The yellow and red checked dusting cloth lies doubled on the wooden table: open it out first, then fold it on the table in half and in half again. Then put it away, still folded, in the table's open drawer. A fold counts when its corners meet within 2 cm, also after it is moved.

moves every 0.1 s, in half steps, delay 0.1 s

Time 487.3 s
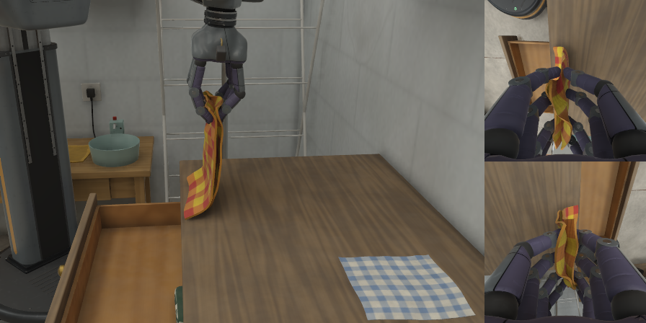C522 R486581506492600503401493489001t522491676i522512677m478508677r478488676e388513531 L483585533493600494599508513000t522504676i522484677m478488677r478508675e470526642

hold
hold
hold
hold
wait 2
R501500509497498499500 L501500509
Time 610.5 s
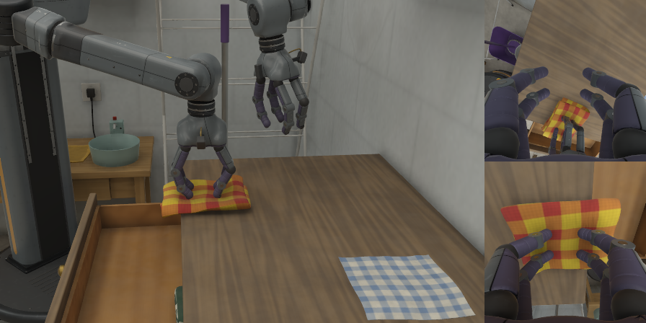C522 R478629515500600500400500493044t522468676i522531676m478531676r478467676e376536526 L526599547518598502552493415059t522539676i522461676m478461676r478539676e472518642

Rm500503501r500502500
hold
hold
hold
hold
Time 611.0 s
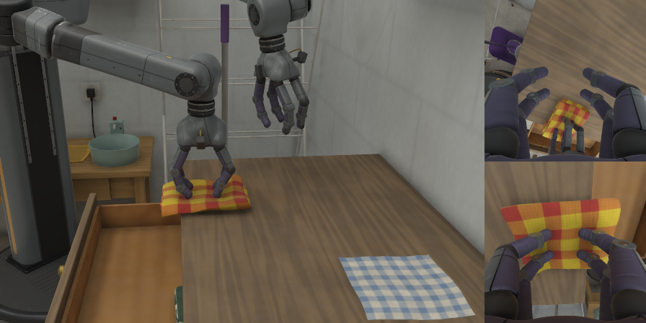C522 R478630515500600500400500493045t522468676i522532676m478531676r478468676e376536526 L526599548518598502552493415059t522539676i522461676m478461676r478539676e472518642

Rr500502499
Ri500502501m500502500
R497498499t500493500i500509500m500510499r500494499
R497480499t500484500i500518500m500519499r500484500
R494464499500500496500t500482500i500519500m500520500r500482500
R483460499502498484500t500491500i500509500m500509500r500490500
R468468499504498476500t500499500i500499500m500499500r500498500
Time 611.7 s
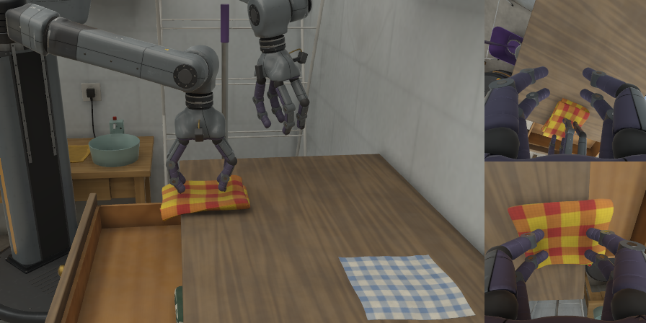C522 R477624515503600500400503492077t522452676i522549676m478549676r478454676e374534524 L526600547518598502552493415059t522539676i522461676m478461676r478539676e472518642

R458478498505498471500t500503500
R457486499504496466500t500503500m500496500
R457492499506496465500i500498500r500501500
R458496501506498465500
R460498500504498466500
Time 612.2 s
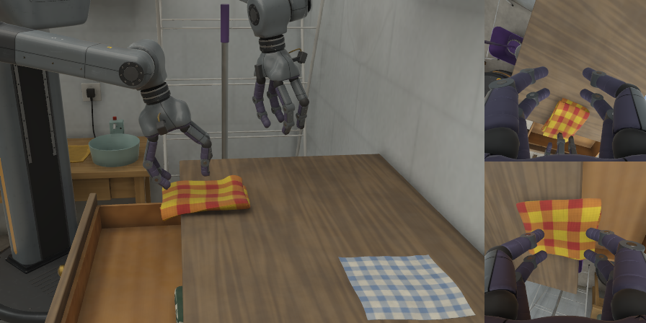C522 R467619514533594503406533490072t522455676i522546676m478546676r478454676e345536509 L526599547518598502552493415059t522539676i522461676m478461676r478539676e472518642

R461500502504498466500
R462502501505498463500
R462506501505498463500
R463512502504500466500
R466518503504500466500
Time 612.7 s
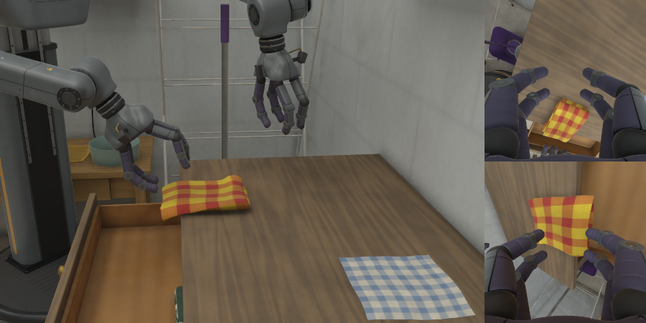C522 R458619515562578507422562491071t522455676i522545676m478545676r478454676e317538506 L526599547518598502552493415059t522539676i522461676m478461676r478539676e472518642

R469524503504498466500
R471526502505500468500
R479526501504500473500
R484524498501500480500
R489522502501500483500
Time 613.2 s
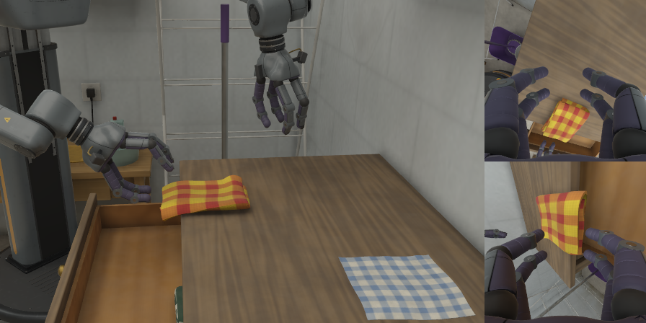C522 R451624516580559510442581493071t522455676i522545676m478545676r478454676e301544512 L526599547518598502552493415059t522539676i522461676m478461676r478539676e472518642

R489524502502502484500
R492528503502502482500e473574565
R496534500501500480500
R496538500501500480500
R497540499503502479500
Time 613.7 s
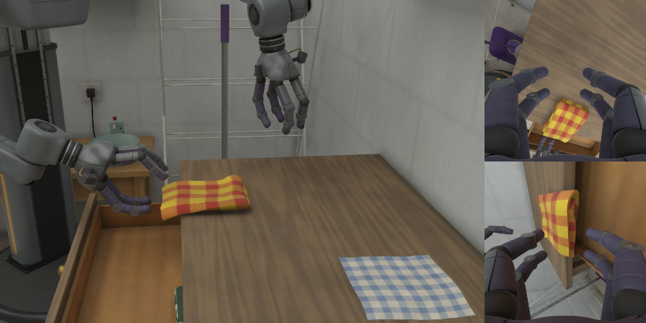C522 R449631516589545511455589494071t522455676i522545676m478545676r478454676e293562527 L526599547518598502552493415059t522539676i522461676m478461676r478539676e472518642

R506544501502504482500
R508536502501502487500e522546557
R507516503
R503504501
hold
